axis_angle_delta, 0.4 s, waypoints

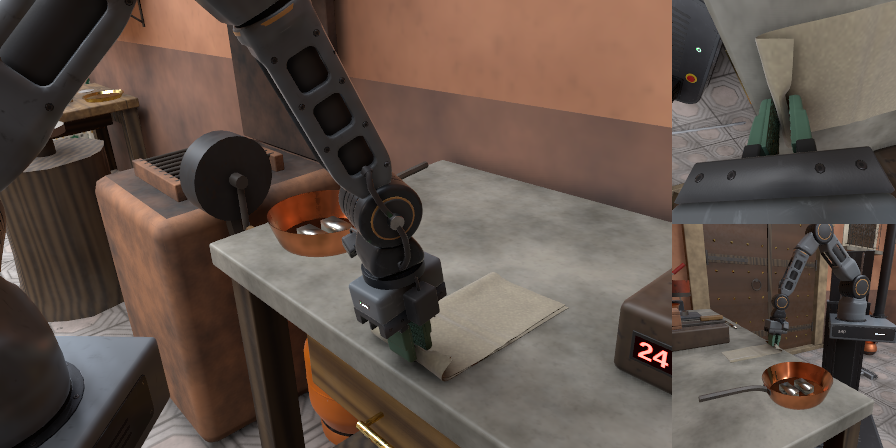R 295 -356 26, 12 -13 -98, 69 -70 17, 15. Camera -303 -389 452, 90 16 -41, 14 -99 -8

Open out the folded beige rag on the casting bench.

position: -0.6 0.6 -0.7; rotation: 0.74 0.67 -0.05 10.7; gripper: 2.2
